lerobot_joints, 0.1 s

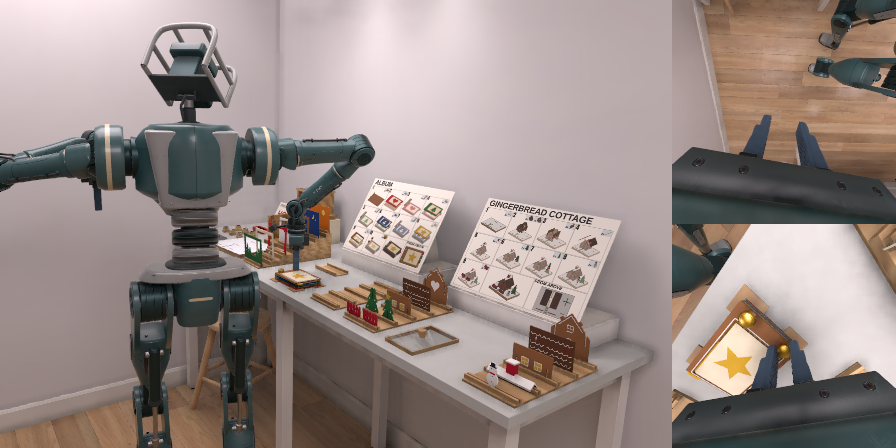R joints 9 97 -62 133 -128 49 -18, 201 -373 41, 1 0 -100, 95 -32 1, 18. L joints 59 68 -47 137 -87 107 -22, 304 260 262, -1 -1 -100, -100 -6 1, 36. Torso joints 461. Base. Camera -1595 184 574, 91 -36 -20, -36 -93 3
{"right_j1.pos": 8.5, "right_j2.pos": 96.5, "right_j3.pos": -61.7, "right_j4.pos": 133.1, "right_j5.pos": -128.0, "right_j6.pos": 48.7, "right_j7.pos": -17.7, "right_grip.pos": 16, "left_j1.pos": 58.6, "left_j2.pos": 68.5, "left_j3.pos": -47.3, "left_j4.pos": 137.1, "left_j5.pos": -87.2, "left_j6.pos": 106.9, "left_j7.pos": -21.9, "left_grip.pos": 33, "t1.pos": 461.2, "forward.pos": 0.0, "left.pos": 0.0, "turn_left.pos": 0.0}

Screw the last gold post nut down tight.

{"right_j1.pos": 9.4, "right_j2.pos": 96.7, "right_j3.pos": -62.6, "right_j4.pos": 133.0, "right_j5.pos": -127.7, "right_j6.pos": 48.1, "right_j7.pos": -1.0, "right_grip.pos": 13, "left_j1.pos": 58.6, "left_j2.pos": 68.5, "left_j3.pos": -47.2, "left_j4.pos": 137.1, "left_j5.pos": -87.2, "left_j6.pos": 106.9, "left_j7.pos": -21.9, "left_grip.pos": 33, "t1.pos": 461.2, "forward.pos": 0.0, "left.pos": -0.1, "turn_left.pos": 0.0}
